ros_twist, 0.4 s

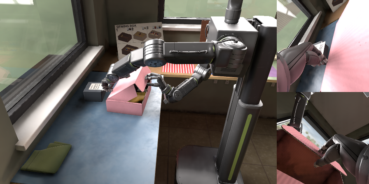R 446 -8 158, 100 -4 8, -8 0 100, 29, tips 11 4 107, 18 44 106, 3 48 107, -10 45 102, -23 41 92. L 650 46 96, 6 -7 -100, -63 77 -9, 0, tips 11 -56 95, 17 -35 103, 3 -39 102, -10 -42 102, -23 -44 91. Base. Camera 295 1093 753, 15 -84 -52, -98 -17 -1

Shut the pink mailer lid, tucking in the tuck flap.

right_twist: {linear: {x: 0.000, y: 0.000, z: 0.000}, angular: {x: 0.00, y: 0.00, z: 0.00}}
right_gripper: {position: 0.045}
right_thumb: {thumb_x: -0.006, thumb_y: -0.050, thumb_z: -0.016}
right_index: {index_x: 0.000, index_y: 0.000, index_z: 0.000}
right_middle: {middle_x: 0.000, middle_y: 0.000, middle_z: 0.000}
right_ring: {ring_x: 0.000, ring_y: 0.000, ring_z: 0.000}
right_little: {little_x: 0.000, little_y: 0.000, little_z: 0.000}
left_twist: {linear: {x: 0.000, y: 0.000, z: 0.000}, angular: {x: 0.00, y: 0.00, z: 0.00}}
left_gripper: {position: 0.000}
left_thumb: {thumb_x: 0.000, thumb_y: 0.000, thumb_z: 0.000}
left_index: {index_x: 0.000, index_y: 0.000, index_z: 0.000}
left_middle: {middle_x: 0.000, middle_y: 0.000, middle_z: 0.000}
left_ring: {ring_x: 0.000, ring_y: 0.000, ring_z: 0.000}
left_little: {little_x: 0.000, little_y: 0.000, little_z: 0.000}
cmd_vel: {linear: {x: 0.000, y: 0.000}, angular: {z: 0.000}}
